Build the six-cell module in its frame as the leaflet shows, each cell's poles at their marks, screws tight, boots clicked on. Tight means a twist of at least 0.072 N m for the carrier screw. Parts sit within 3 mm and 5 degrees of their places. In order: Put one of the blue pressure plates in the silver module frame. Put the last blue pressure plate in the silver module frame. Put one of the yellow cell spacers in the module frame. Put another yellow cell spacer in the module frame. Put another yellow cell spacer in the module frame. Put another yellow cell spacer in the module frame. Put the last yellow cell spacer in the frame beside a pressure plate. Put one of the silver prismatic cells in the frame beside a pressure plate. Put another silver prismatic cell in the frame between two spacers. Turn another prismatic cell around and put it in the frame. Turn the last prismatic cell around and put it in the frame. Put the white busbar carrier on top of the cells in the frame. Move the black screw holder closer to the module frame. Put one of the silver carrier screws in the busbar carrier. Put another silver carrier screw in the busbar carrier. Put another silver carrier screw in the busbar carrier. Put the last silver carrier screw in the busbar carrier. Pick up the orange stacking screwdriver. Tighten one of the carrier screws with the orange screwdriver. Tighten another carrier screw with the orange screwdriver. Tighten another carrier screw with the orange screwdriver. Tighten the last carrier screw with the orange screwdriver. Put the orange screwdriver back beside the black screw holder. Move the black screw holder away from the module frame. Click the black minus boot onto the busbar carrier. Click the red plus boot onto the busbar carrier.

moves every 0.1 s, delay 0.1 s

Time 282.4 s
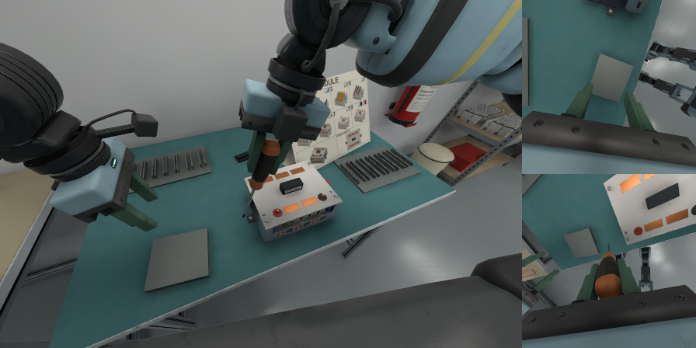C547 R502555303475596491595526515029e592514303 L452569291513599505536500407052e376534258 E491547

R507497495504506485500 L486506495497500508500
R505497496503504489500 L494503497499500504500
R503498498502502493500
R502499499501501496500
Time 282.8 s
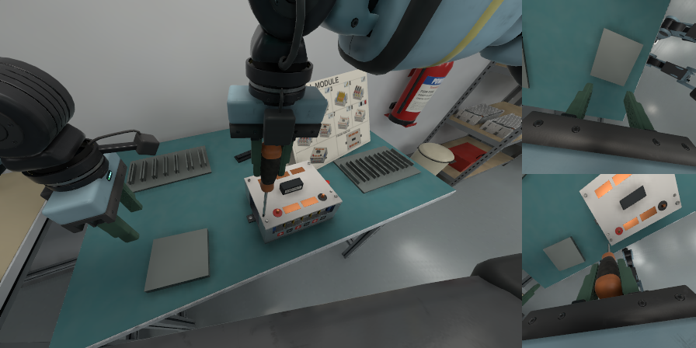C547 R505554301497600499600503507029e584506301 L445573288500600500536500407052e375534257 E491547

hold
hold
R500504501
R499508502
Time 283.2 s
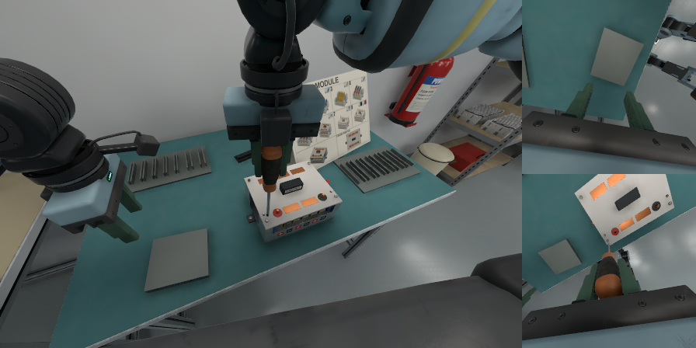C547 R506553301500600500600500506029e582505301 L445572288500600500536500407052e375534257 E491547

R500510503
R500510503
R500511502
R500511500500502500500
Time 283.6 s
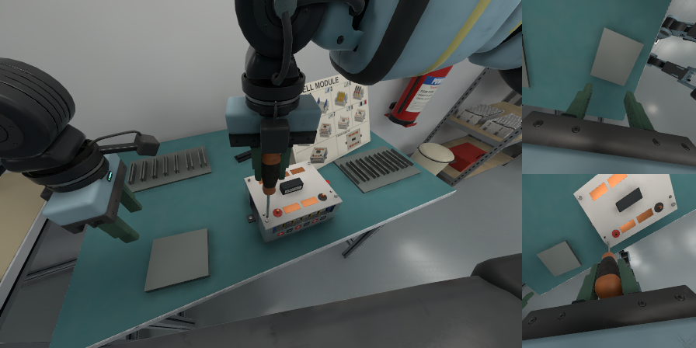C547 R506558302500600500600500506029e583508303 L445572288500600500536500407052e375534257 E491547

R500507500500513500500e501496498
R501504501500527500500
R501504501500541499500
R501504500500551499500e500488493
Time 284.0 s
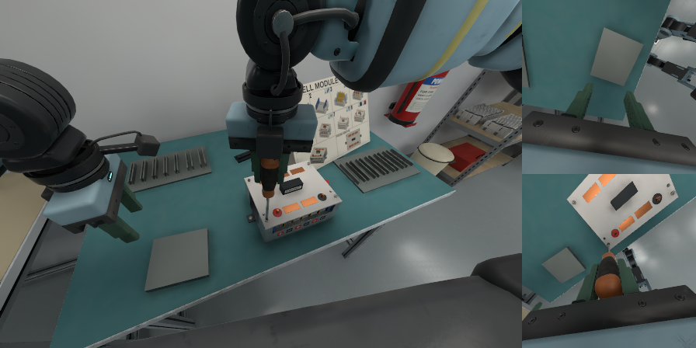C546 R506560302500600499599500486029e583506302 L445573288500600500536500407052e375534258 E491547

R501504500500554499500e500485491
R501504499500555499500e500485491
R501504499500554499500e500485491 L500500501
R501504499499554499500e499486491
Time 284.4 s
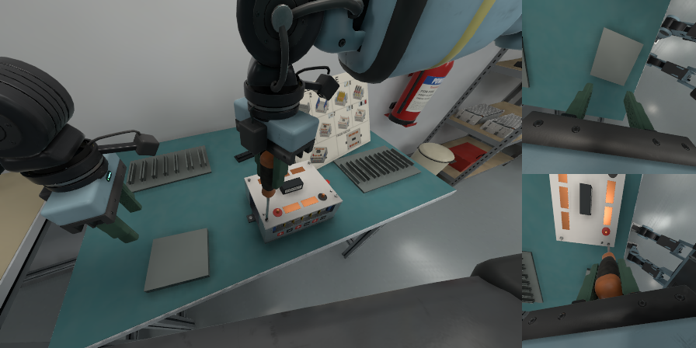C547 R506559302500600498559498419029e583500298 L445572288500600500536500407052e375534257 E491547

R501504499499555499500e499485490
R500504499499556499500e498484489
R500504498499555499500e496484488
R500504498499554499500e495483487
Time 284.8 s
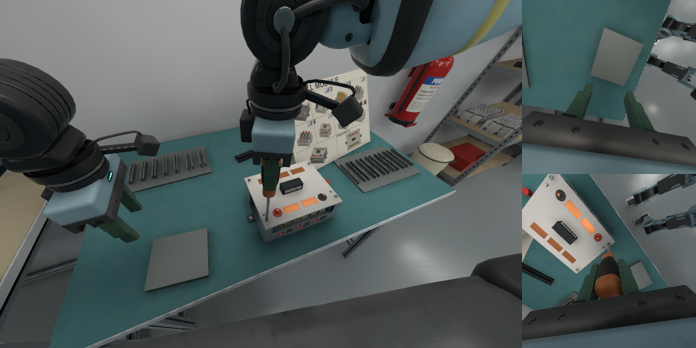C547 R506560302498600497480496402029e583493294 L445573288500600500536500407052e375534257 E491547

R499504498499554499500e494483486
R499504498499555499500e493483485
R499504498498553499500e492483485
R499504499498551500500e493486488
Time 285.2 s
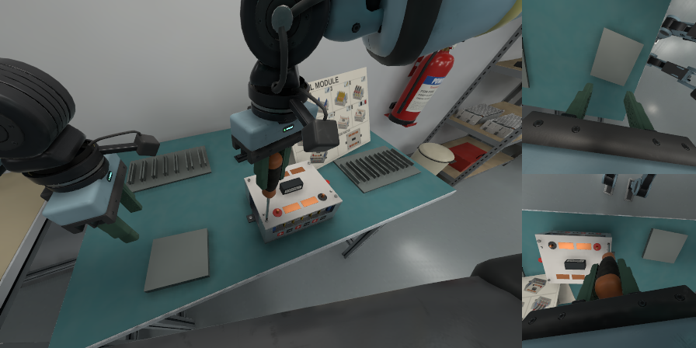C547 R506559301497600497415496448029e581485287 L445572288500600500536500407052e375534257 E491547

R498504499499550499500e495492493
R498504499499550499500e497499499
R498504499498550500500e501503502
R499504500498550500500e500501501
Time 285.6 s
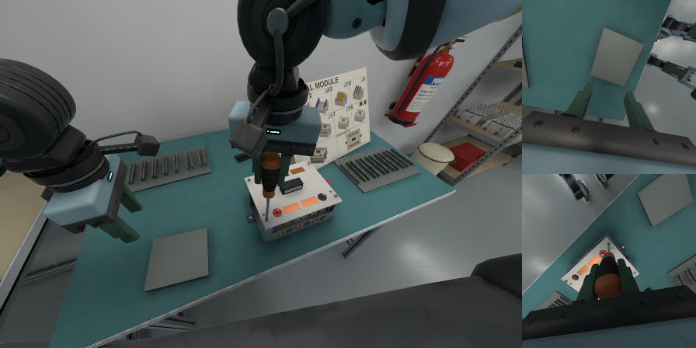C547 R506559301497600499402497521029e579481283 L445573288500600500536500407052e376534257 E491547

R499504500499550500500e499501501
R498504500499550500500e499501502
R498504500499544500500
R499504500499525501500
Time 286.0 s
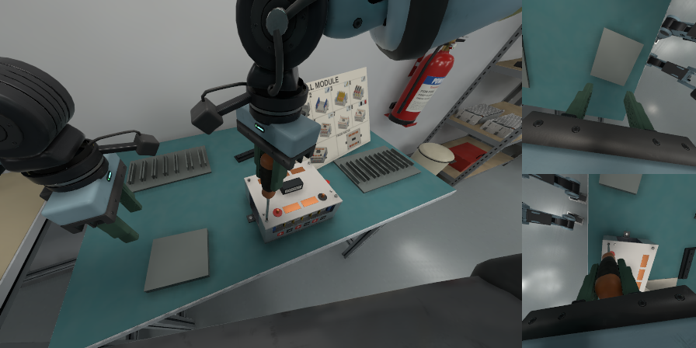C547 R506559301497600500443498582029e579480283 L445572288500600500536500407052e375534257 E491547

hold
hold
R499499500e503503503
R499495499499496501500e507508508
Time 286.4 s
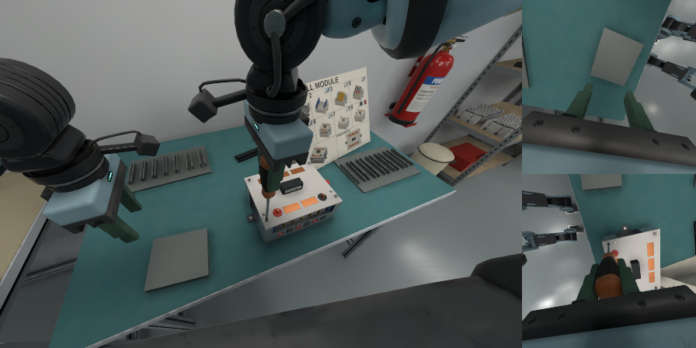C547 R505559301497600500463498593029e578479282 L445572288500600500536500407052e375534257 E491547

R499494499500476501500e515527525
R501497499501455501500e517535531
R502500501501446501500
R501500500500444501500
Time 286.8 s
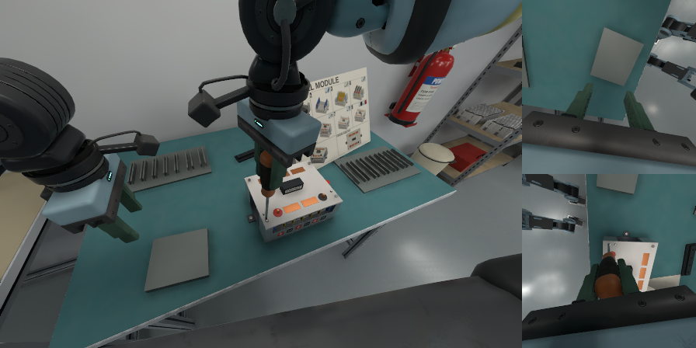C547 R505558301496600499432498573029e583489290 L445572288500600500536500407052e376534257 E491547

R501500499500444500500
R501500500501444501500e502517511
R501500501501443501500
R501500500501443501500
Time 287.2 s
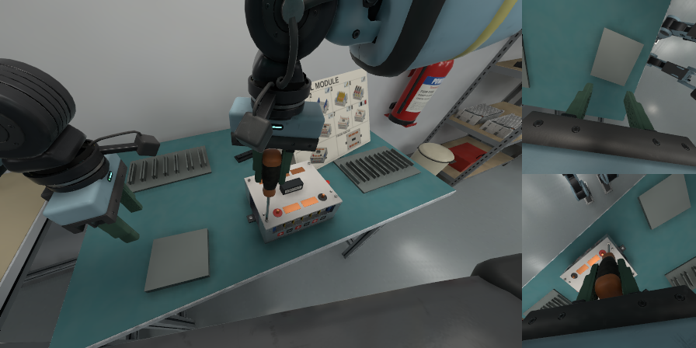C547 R506558301496600497400496497029e585498296 L445573288500600500536500407052e376534257 E491547

R501500501501443501500e499517510
R501501501500443501500
R500500501500443501500e497514508
R500500501501444501500
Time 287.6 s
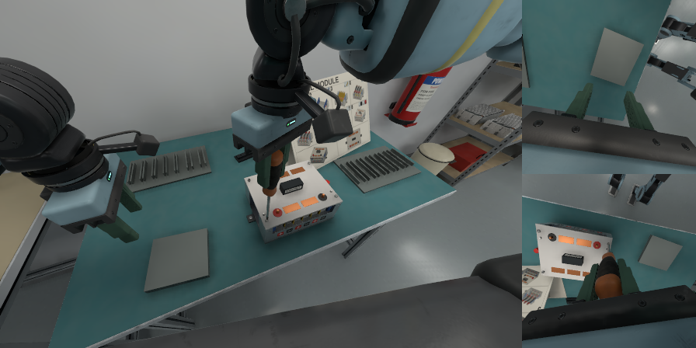C547 R506558301498600496438496422029e585505301 L445572288500600500536500407052e376534257 E491547

R500500501501444501500
R500501501501443500500e496514507
R500500501501443500500
R499500501500444501500
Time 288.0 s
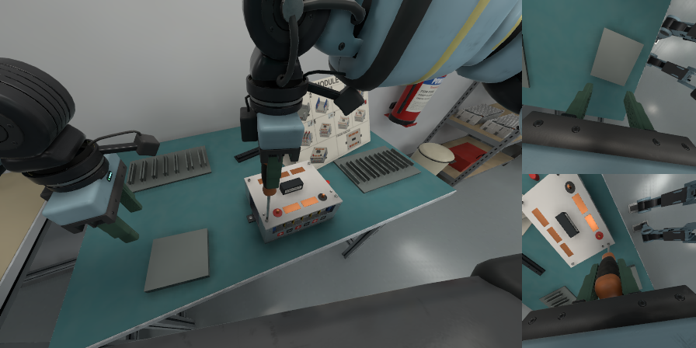C547 R506558301500600497520497402029e583512304 L445572288500600500536500407052e375534257 E491547

R499500501500444501500e495511505
R499500501501444501500
R499500500501443501500
R499501500500443500500e497511504
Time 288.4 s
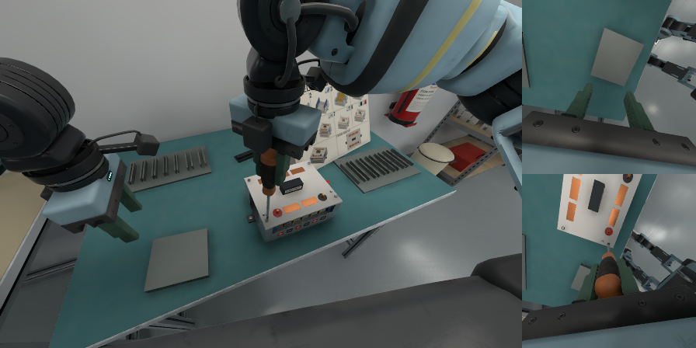C547 R506558302500600499587500451029e582517307 L445572288500600500536500407052e376534257 E491547

R499500500501443500500
R498499500501448501500
R499500499500468500500
R500501500500488500500
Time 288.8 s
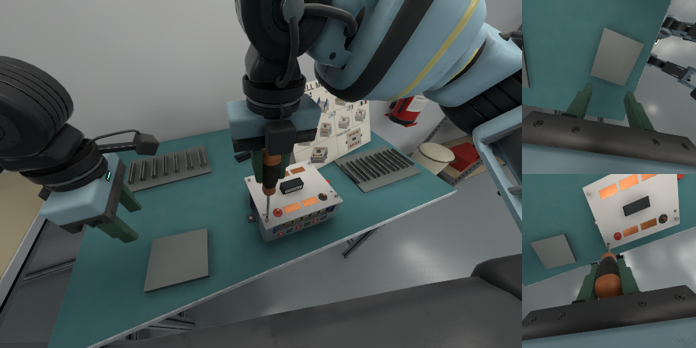C547 R505557302499600501595501532029e580522308 L445572288500600500536500407052e376534257 E491547

R500500500500498500500
hold
hold
R500505500e503498499
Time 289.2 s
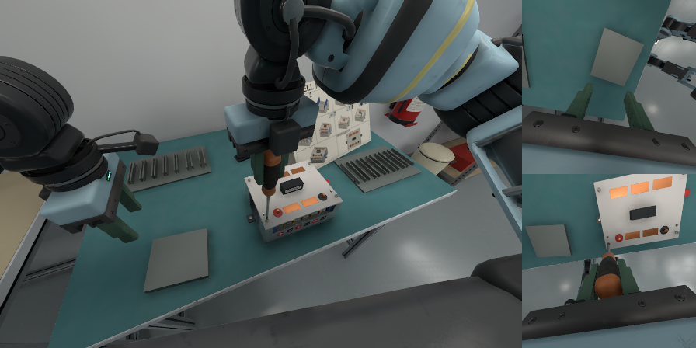C547 R505558302499600500591500542029e580523309 L445572288500600500536500407052e376534257 E491547

R501509500500504500500e506493497
R502507501500523500500e505486495
R502505501500544499500e502485495
R501505501500555498500e502488496
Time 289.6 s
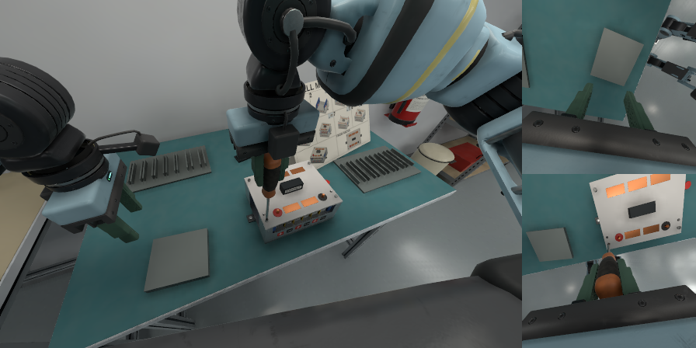C547 R506559302499600500596501528029e581520308 L445572288500600500536500407052e375534258 E491547

R501505501499557498500e501489496
R502505500499557498500
R502505499500556498500
R502505499500556498500
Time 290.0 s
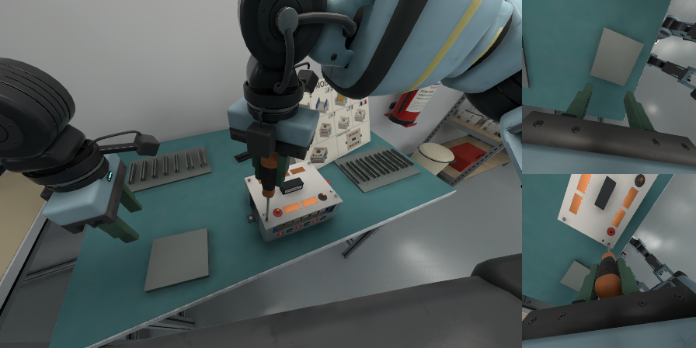C547 R506559302500600498585499448029e582514306 L445572288500600500536500407052e376534257 E491547

R502505499499556498500e503487494
R502505499499554498500e502485493
R501505499499552498500e502492496
R501505499499553498500e500494497
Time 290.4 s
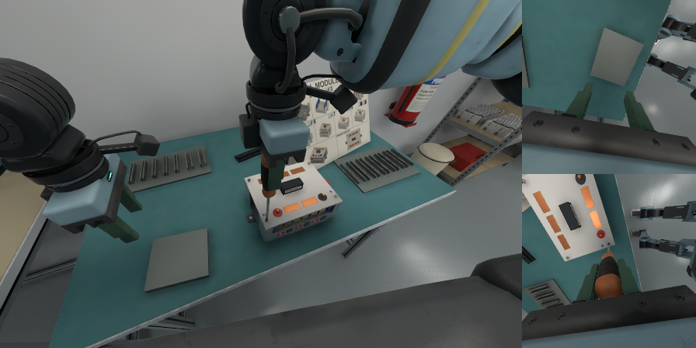C547 R506559302499600497518497402029e584509303 L445572288500600500536500407052e376534257 E491547

R501505498499555498500
R500505498499556498500
R500505498499557498500
R499505499498557498500e501484491
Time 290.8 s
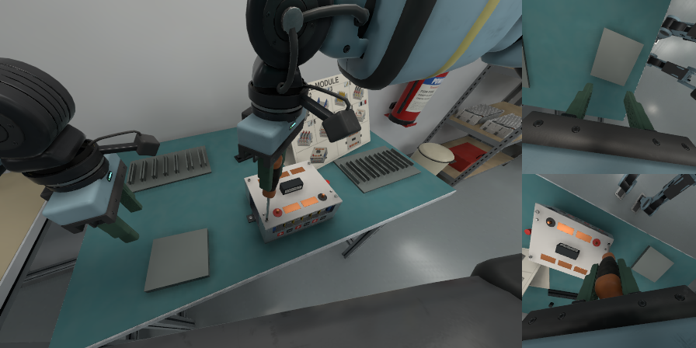C547 R506559301498600497441496419029e585504301 L445572288500600500536500407052e375534257 E491547

R499505499498556499500
R499505499499556499500
R499505499499556499500
R498505499499556499500e495482488
